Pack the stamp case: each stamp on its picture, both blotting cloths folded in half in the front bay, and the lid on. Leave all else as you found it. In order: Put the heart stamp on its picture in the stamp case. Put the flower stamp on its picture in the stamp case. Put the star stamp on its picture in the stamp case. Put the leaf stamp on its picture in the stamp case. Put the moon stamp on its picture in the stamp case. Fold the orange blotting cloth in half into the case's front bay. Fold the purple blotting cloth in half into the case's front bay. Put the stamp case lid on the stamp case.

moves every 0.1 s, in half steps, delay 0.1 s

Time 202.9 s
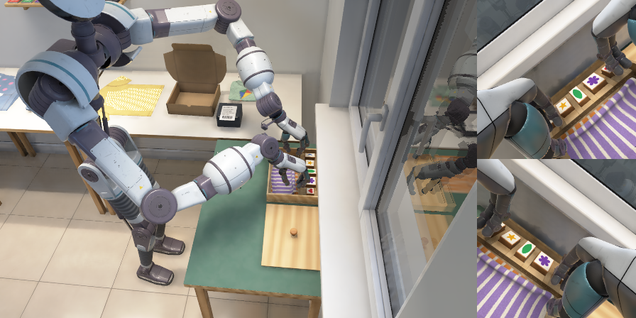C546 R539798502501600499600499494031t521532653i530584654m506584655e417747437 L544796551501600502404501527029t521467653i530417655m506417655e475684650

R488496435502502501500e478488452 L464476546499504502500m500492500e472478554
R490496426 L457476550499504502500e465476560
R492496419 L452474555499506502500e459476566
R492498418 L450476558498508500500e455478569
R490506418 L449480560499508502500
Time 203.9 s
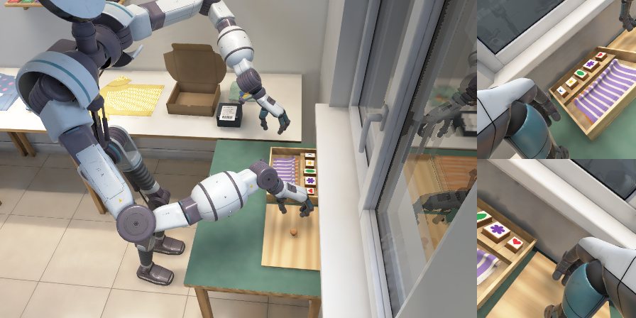C546 R535799464500600500600500493048t521524653i530592654m506592655e403741416 L521785578500600500407500537048t521476653i530408655m506408655e451675682

R496520443 L464492544500506500500
R498518459 L471496532
R499516478 L482500521500502502500
R501506489
L500498502
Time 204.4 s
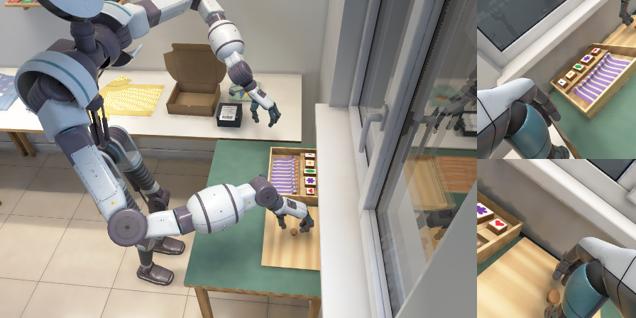C546 R534803453500600500600500493048t521524653i530592654m506592655e400740413 L513783587501600500408501540048t521476653i530408655m506408655e443674689

hold
hold
L503500497500494500500t500502500i500498500m500498500
L506500490500488500500t500506500i500494500m500494500
L510502483500478500500t500509500i500491500m500491500
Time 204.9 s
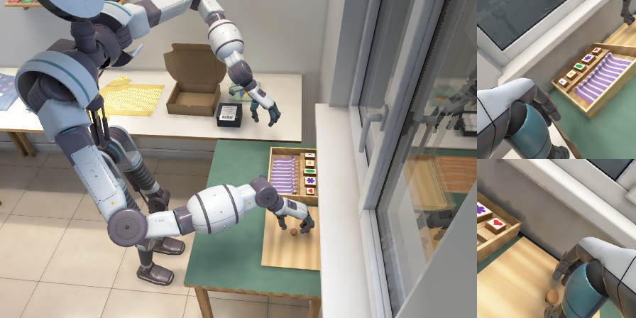C546 R534803453500600500600500493048t521524653i530592654m506592655e400740413 L514783586500600500407500536052t521478653i530406655m506405655e444674688

L513502478500472500500t500511500i500490500m500490500
L514502474500466500500t500511500i500489500m500490500e539508466
L516500471500464500500t500511500i500489500m500489500
L515502468500462500500t501511500i500489500m500489500
L515504468502460500500t501512500i500489500m500489500
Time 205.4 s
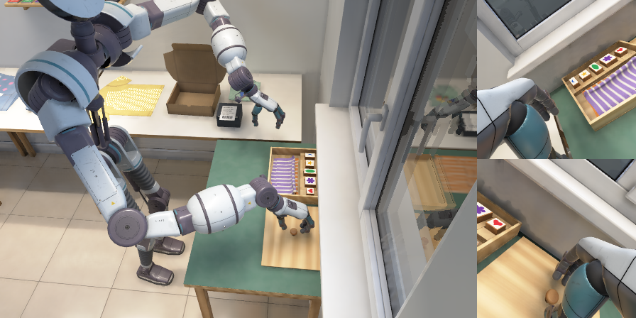C546 R534803453500600500600500493048t521524653i530592654m506592655e400740413 L518784580500600499400500508086t521495653i530388655m506388655e453677680

L516504463502460500500t500512500i500490500m500489500
L515504461502462500500i500492500e553514439
L513504460502462500500t500504500e552512436
L513506462502462500500e550516434
L515506459502460500500e547518433
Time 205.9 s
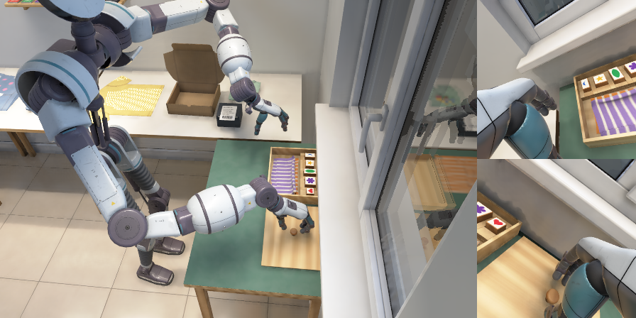C546 R534803453500600500600500493048t521524653i530592654m506592655e400740413 L521785571500600499404500473110t521507653i530376655m506378655e466681665

L513510462502460501500e544522429
L512510458502462501500e542522428
L512510458502462500500e538524429
L510514456502462500500e536526427
L512510456500462500500e531526426
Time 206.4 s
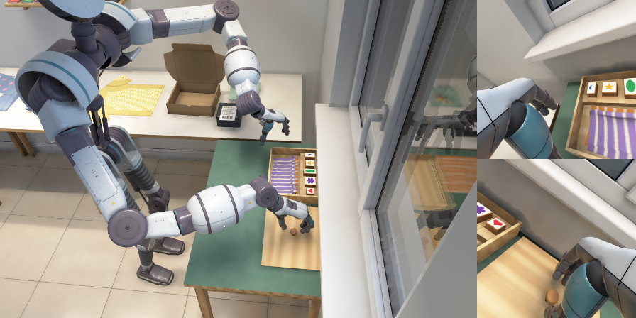C546 R534803453500600500600500493048t521524653i530592654m506592655e400740413 L524788560500600500419500442110t521507653i530376655m506377655e476688647

L511508454500462500500e529526425
L511510454502462500500e526528423
L511514452502462500500e524530422
L513512452502460500500e520530421
L512514448500460500500e515530418
